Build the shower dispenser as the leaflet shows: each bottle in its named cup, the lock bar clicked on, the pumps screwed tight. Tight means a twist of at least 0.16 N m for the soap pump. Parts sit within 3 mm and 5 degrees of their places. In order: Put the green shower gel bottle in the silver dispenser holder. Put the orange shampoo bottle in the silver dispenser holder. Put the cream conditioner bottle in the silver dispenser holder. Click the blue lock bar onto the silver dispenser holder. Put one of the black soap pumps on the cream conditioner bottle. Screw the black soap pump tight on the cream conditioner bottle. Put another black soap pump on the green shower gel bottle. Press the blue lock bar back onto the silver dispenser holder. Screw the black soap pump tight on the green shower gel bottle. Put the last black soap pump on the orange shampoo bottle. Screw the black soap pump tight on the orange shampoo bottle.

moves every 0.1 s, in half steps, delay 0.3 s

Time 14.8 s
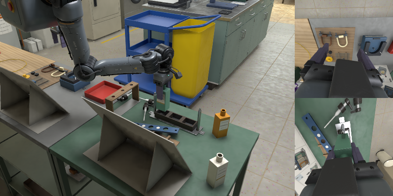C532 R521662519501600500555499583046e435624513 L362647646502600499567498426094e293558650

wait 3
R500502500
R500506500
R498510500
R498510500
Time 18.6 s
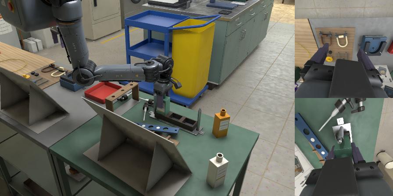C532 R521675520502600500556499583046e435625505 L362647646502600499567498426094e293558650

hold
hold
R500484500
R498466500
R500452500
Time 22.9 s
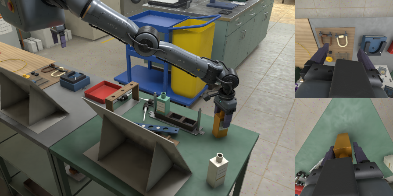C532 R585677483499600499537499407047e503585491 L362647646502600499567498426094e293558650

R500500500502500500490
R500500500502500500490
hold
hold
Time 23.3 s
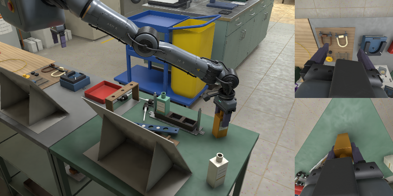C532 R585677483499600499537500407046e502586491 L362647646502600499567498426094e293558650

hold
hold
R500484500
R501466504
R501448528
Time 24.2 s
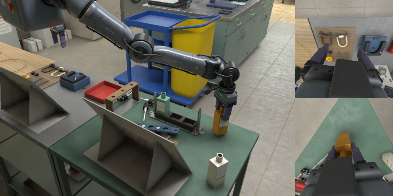C532 R585668487500600499538500407047e497593493 L362647646502600499567498426094e293558650

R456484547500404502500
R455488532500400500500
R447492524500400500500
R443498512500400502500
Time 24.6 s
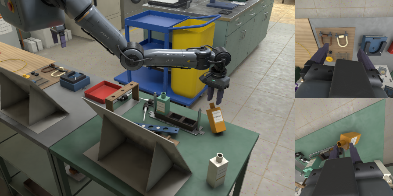C532 R577660504500600498583499444028e485605499 L362647646502600499567498426094e293558650

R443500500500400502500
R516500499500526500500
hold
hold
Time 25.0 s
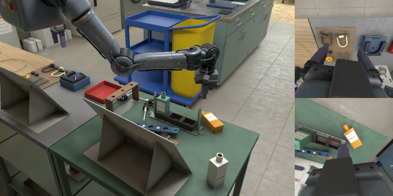C532 R566658508501600499600499508000e478611500 L362647646502600499567498426094e293558650

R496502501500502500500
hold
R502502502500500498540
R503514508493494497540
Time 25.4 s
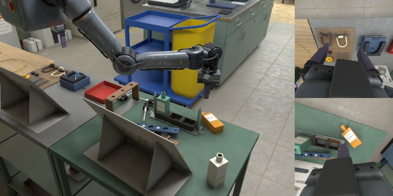C532 R570659508501600498599499487000e479610500 L362647646502600499567498426094e293558650

R502532514483482495540
R508546521466464492540
R510554525454450490540
R508552523452452492532
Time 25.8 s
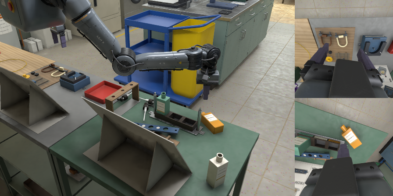C532 R570662510504600492600496494000e479610498 L362647646502600499567498426094e293558650

R505544519457460496500
R507532515469470499500
R504522509480482500500
R501516508488490500500
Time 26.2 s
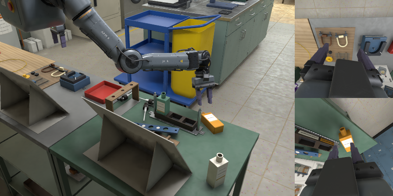C532 R572673516516591461595496530044e486605493 L362647646502600499567498426094e293558650

R501512506
R501506506500498500500
R501504504
hold
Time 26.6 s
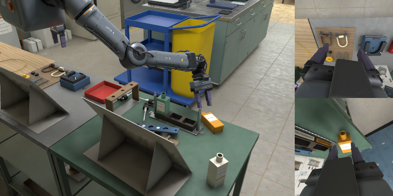C532 R572677517520586453592500539044e489602496 L362647646502600499567498426094e293558650

hold
hold
hold
hold
R500510500498500500500
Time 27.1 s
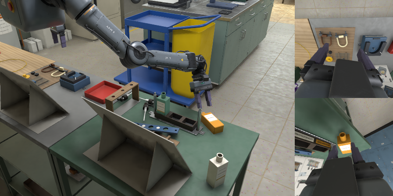C532 R572678518520586454592500539044e489602497 L362647646502600499567498426094e293558650

R500524500
R502538502
R503548504
R500542502
R500530500500500500460
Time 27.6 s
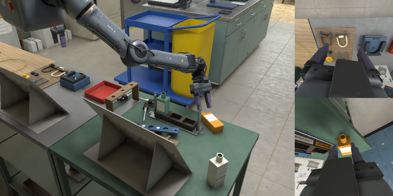C532 R573683518520586453592500539044e490601500 L362647646502600499567498426094e293558650

R500522500500500500460
R500514502500500500460
R500508500
hold
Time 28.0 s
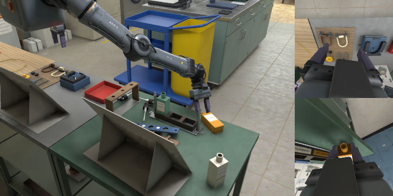C532 R573691518520586453592501539044e492597508 L362647646502600499567498426094e293558650

R500500500500498500470
hold
hold
hold
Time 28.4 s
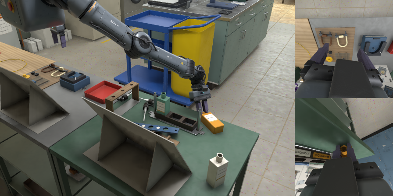C532 R572692518520586453592501539021e493597510 L362647646502600499567498426094e293558650

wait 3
R500482500
R500462502502502498500
R503446506513506492500
R506432513526510485500
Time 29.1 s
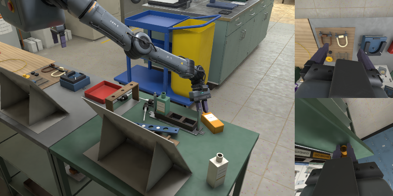C532 R572690518520586453592501540021e492598507 L362647646502600499567498426094e293558650

R507426515539516479500
R505426517558526471500
R502424514574532469500e415556456
R499424506581534473500e411554490
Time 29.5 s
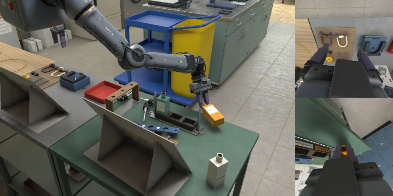C532 R574676521527591468593483531021e484606491 L362647646502600499567498426094e293558650

R498422500582534479500e415548538
R490424500583532487500e440532564
R481428497584528495500e476512561
R477434488582522504500e508496555
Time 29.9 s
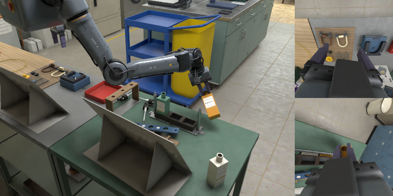C532 R573657521544589513590457489021e465618490 L362647646502600499567498426094e293558650

R472440483581518508500e519492517
R460456469573512509500e493502428
R446472447559506512500e462506369
R442494435543502511500e447502373
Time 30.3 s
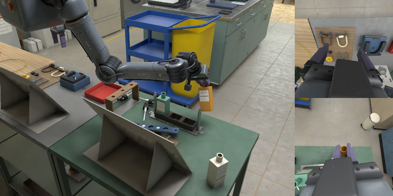C532 R569644518551571548584471453021e463619499 L362647646502600499567498426094e293558650

R449520440e441496397
R461534452508500501500e449492420
R475532464e463492444
R486524478e477494463
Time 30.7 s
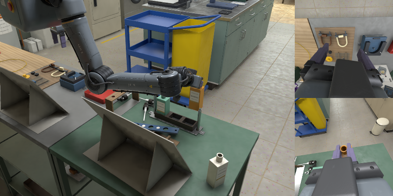C532 R557642504550552569582497443021e453619473 L362647646502600499567498426094e293558650

R492516489e486494476
R493510495e491494481
R495506497e493494483
R497504496e496496489
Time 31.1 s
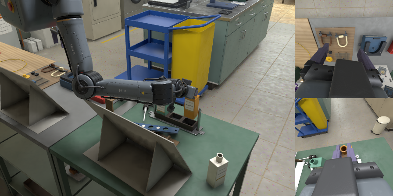C532 R553647499550551570582497443021e446618464 L362647646502600499567498426094e293558650

R500502498
hold
hold
hold
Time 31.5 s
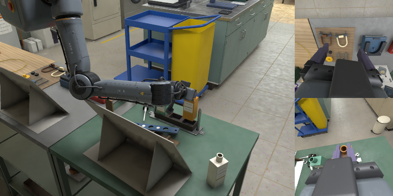C532 R552648498550551570582498443021e445617462 L362647646502600499567498426094e293558650

hold
R500502502
R500506502e501498492
R500510502498500502500e498496488
R498512500e498496490
R500510500e499496492
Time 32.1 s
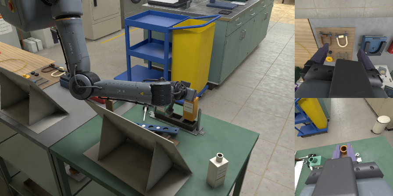C532 R552649498550551570582498443021e445617461 L362647646502600499567498426094e293558650

R500512500e499496492
R500512500
R498512500
R498510500
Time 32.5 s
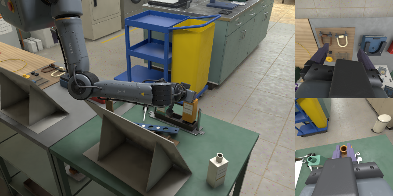C532 R552651498550552570582498443021e445616460 L362647646502600499567498426094e293558650

R500510500
R500512500
R500512500
R500512500
